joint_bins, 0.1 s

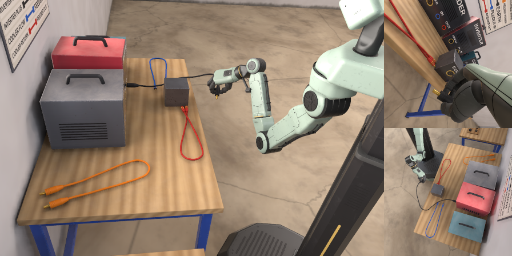R joints 41 25 117 30 -98 -60, 586 -304 892, 29 -36 -89, 88 46 10, 16, tips 19 40 147, 30 76 149, 8 75 149, -14 51 68. Torso joints 486. Base. Camera 38 995 1725, 36 -70 -61, -85 -52 8

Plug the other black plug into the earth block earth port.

127 127 128 125 130 135 2 128 128 128 128 128 128 128 128 128 128 128 128 128 128 128 128
